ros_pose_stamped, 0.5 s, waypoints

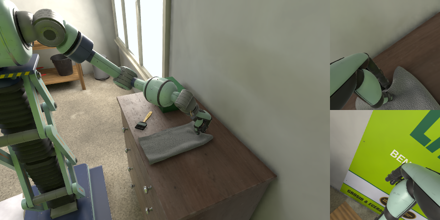R 445 85 506, 0 0 -100, 100 0 0, 96, tips 15 -12 123, 21 106 124, 4 106 125, -13 107 122. L 311 749 17, -1 0 -100, 4 -100 0, 3, tips 14 -30 124, 21 -48 125, 4 -50 125, -13 -47 122. Camera 861 319 609, -75 33 -57, 39 92 2
right_pose: {position: {x: 0.4448, y: 0.0850, z: 0.5064}, orientation: {x: 0.708, y: 0.707, z: 0.000, w: 0.001}}
right_gripper: {position: 0.0960}
right_thumb: {thumb_x: 0.0149, thumb_y: -0.0120, thumb_z: 0.1231}
right_index: {index_x: 0.0211, index_y: 0.1056, index_z: 0.1242}
right_middle: {middle_x: 0.0039, middle_y: 0.1063, middle_z: 0.1253}
right_ring: {ring_x: -0.0126, ring_y: 0.1067, ring_z: 0.1216}
left_pose: {position: {x: 0.3105, y: 0.7493, z: 0.0174}, orientation: {x: -1.000, y: -0.018, z: 0.006, w: 0.000}}
left_gripper: {position: 0.0035}
left_thumb: {thumb_x: 0.0142, thumb_y: -0.0304, thumb_z: 0.1239}
left_index: {index_x: 0.0210, index_y: -0.0479, index_z: 0.1248}
left_middle: {middle_x: 0.0045, middle_y: -0.0499, middle_z: 0.1254}
left_ring: {ring_x: -0.0126, ring_y: -0.0469, ring_z: 0.1220}

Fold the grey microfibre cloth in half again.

right_pose: {position: {x: 0.4451, y: 0.0865, z: 0.5062}, orientation: {x: 0.708, y: 0.707, z: 0.000, w: 0.001}}
left_pose: {position: {x: 0.3102, y: 0.7363, z: 0.0312}, orientation: {x: -1.000, y: -0.018, z: 0.008, w: 0.001}}
left_gripper: {position: 0.0000}
left_thumb: {thumb_x: 0.0181, thumb_y: -0.0611, thumb_z: 0.1116}
left_index: {index_x: 0.0191, index_y: -0.0300, index_z: 0.1155}
left_middle: {middle_x: 0.0049, middle_y: -0.0398, middle_z: 0.1201}
left_ring: {ring_x: -0.0126, ring_y: -0.0466, ring_z: 0.1219}
